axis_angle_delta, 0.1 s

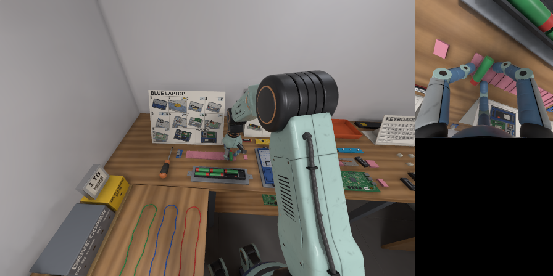R 486 -111 23, 1 0 -100, 41 91 0, 38, tips 0 -27 147, 23 13 147, -24 14 147. Base. Camera 53 181 637, 67 -25 -70, -35 -94 0

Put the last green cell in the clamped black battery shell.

position: 0.0 0.0 0.0; gripper: 1.5; thumb: 0.0 1.1 0.0; index: -1.0 -0.6 0.0; middle: 0.9 -0.6 0.0
